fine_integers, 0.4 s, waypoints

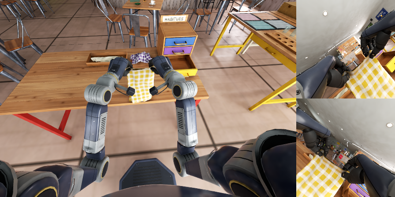R 558 -73 294, 68 24 -70, 66 23 72, 0, tips 17 45 124, 22 59 125, 5 53 127, -12 46 121, -27 51 110. L 561 47 295, 66 -25 -70, -66 25 -71, 0, tips 17 -45 122, 25 -56 126, 4 -52 124, -12 -48 121, -28 -49 110. Base. Head -6 54. Camera 105 -7 662, 58 -6 -81, -10 -100 0
55763,-7307,29360,14692,20716,8742,0,1652,4539,12423,2174,5859,12519,473,5289,12694,-1229,4610,12063,-2732,5080,10967,56093,4653,29453,-14542,21013,-8767,0,1743,-4521,12177,2463,-5585,12644,449,-5162,12408,-1246,-4798,12133,-2787,-4944,10962,0,0,0,-979,9493

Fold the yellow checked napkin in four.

58726,-7327,26650,14871,20957,8482,54,1815,7174,11091,2022,4413,11938,502,4176,12097,-1217,4624,12055,-2739,5083,10966,59032,4581,26710,-14642,21198,-8512,0,1804,-6436,11247,1929,-3845,11914,481,-4582,12130,-1246,-4792,12133,-2778,-4941,10963,4,1,2,-973,9493
